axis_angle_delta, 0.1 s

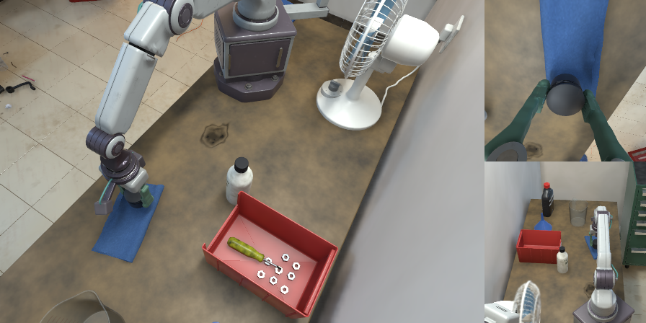R 394 -374 70, -2 0 -100, -68 -73 1, 47. Camera 725 -245 723, -48 17 -86, 23 97 7

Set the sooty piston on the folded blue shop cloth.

position: 1.4 -1.9 -1.5; rotation: -0.35 -0.64 -0.69 1.1; gripper: 3.7
